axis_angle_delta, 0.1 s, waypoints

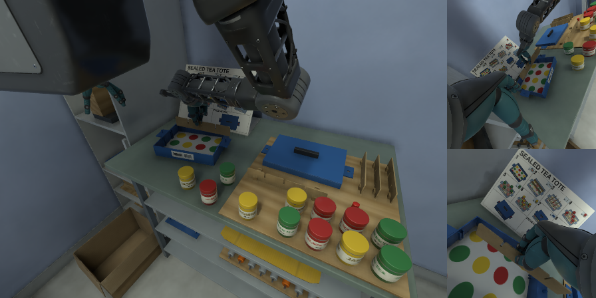R 468 -31 120, 0 0 -100, 100 -8 0, 0, tips 16 37 123, 24 51 125, 8 49 124, -10 43 56. L 303 246 244, 0 0 -100, -71 71 0, 96, tips 15 12 123, 21 -106 124, 4 -106 125, -13 -107 122. Base. Camera -242 -350 532, 77 23 -59, 26 -97 -5

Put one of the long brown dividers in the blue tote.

right position: 1.3 3.1 -0.3; rotation: -0.06 -0.02 -1.00 3.5; thumb: 0.1 1.7 -0.7; index: -0.2 -0.5 -0.2; middle: -0.3 -1.1 -0.7; ring: 0.0 0.0 0.0
left position: 0.0 0.0 0.0
base: 0.0 0.0 0.0
